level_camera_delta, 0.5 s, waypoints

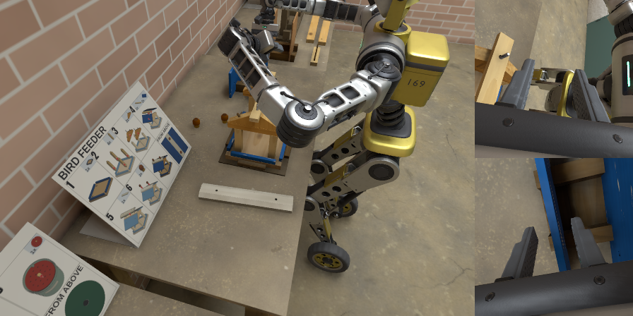R 107 641 1253, -9 94 -33, -96 0 27, 40. L 107 453 888, 58 47 66, 75 -62 -22, 44. Base. Camera 794, 0 72 69, 100 0 0

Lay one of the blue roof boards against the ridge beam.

R494545481500501500500 L500500500500500500500 B500500500
